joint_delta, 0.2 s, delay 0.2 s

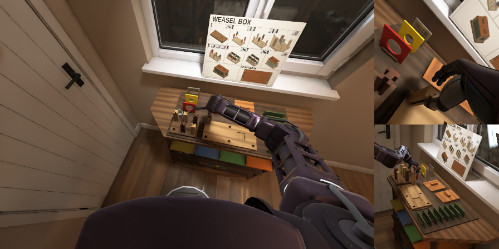R joints 53 29 -75 85 23 -70 70, 567 -104 133, -2 -4 -100, 99 -16 -2, 35, tips 13 16 105, 20 63 105, 5 63 105, -8 33 55, -18 34 48. Torso joints 816. Base. Head 3 58. Camera 120 1 722, 52 3 -85, 5 -100 0

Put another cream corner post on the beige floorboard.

R529368482435485445545499t500500500i500500500m500500500r500501501l501499502
